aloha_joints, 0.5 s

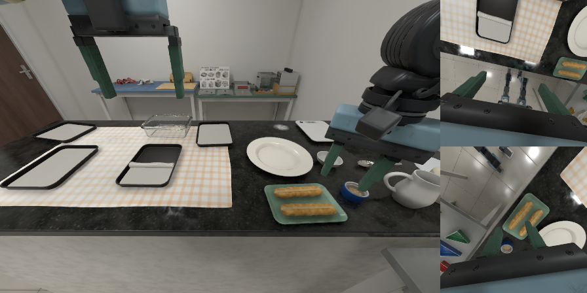R joints 146 52 -86 116 -63 105 -73, 408 -231 189, 0 -1 -100, 62 78 -1, 48. L joints 155 24 -83 78 120 -116 63, 473 129 326, 0 0 -100, 0 -100 0, 110. Torso joints 372. Base. Head 0 35. Camera 215 0 391, 82 0 -57, 0 -100 0
[2.702, 0.415, -1.451, 1.358, 2.091, -2.017, 1.103, 1.00, 2.557, 0.900, -1.506, 2.026, -1.107, 1.826, -1.274, 0.44, 0.372, 0.000, 0.000, 0.000, 0.002, 0.612]

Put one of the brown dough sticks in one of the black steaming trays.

[2.696, 0.417, -1.453, 1.364, 2.090, -2.013, 1.104, 1.00, 2.500, 0.929, -1.601, 2.058, -1.213, 1.722, -0.966, 0.44, 0.374, 0.000, 0.000, 0.000, 0.002, 0.612]
